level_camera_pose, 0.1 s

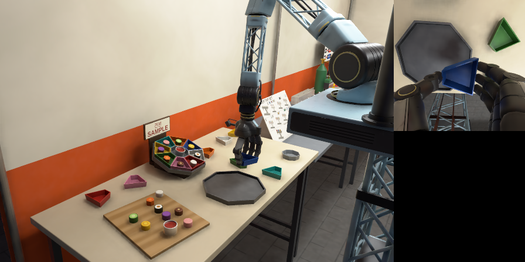R 220 592 1296, 1 100 2, 61 -3 79, 70, tips 0 -49 176, 30 45 178, 0 45 178, -30 45 178. Camera 717, 0 34 94, 100 -1 0
R555648574501600502561497579070t500500500i500500500m500500500r500500500

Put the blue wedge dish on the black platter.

R555651574501600502561497579055t500512498i500493499m500493499r500493499
